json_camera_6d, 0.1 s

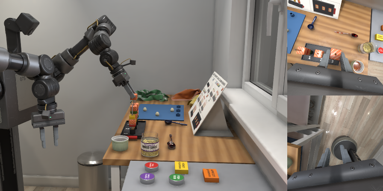R -346 177 1124, 0 98 21, -89 10 -44, 32. L -51 -3 1462, 53 83 13, -9 21 -97, 31. Base. Camera 511, 0 -98 -21
{"right": {"position": [-0.346, 0.177, 1.124], "rotation": [0.456, 0.187, -0.870, -0.890, 0.098, -0.445], "gripper": 0.032}, "left": {"position": [-0.051, -0.003, 1.462], "rotation": [0.841, -0.508, -0.189, -0.090, 0.212, -0.973], "gripper": 0.031}, "base": [0.000, 0.000, 0.000]}

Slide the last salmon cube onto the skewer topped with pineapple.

{"right": {"position": [-0.346, 0.177, 1.125], "rotation": [0.456, 0.187, -0.870, -0.890, 0.099, -0.445], "gripper": 0.032}, "left": {"position": [-0.059, -0.001, 1.453], "rotation": [0.842, -0.510, -0.174, -0.074, 0.210, -0.975], "gripper": 0.026}, "base": [0.000, 0.000, 0.000]}
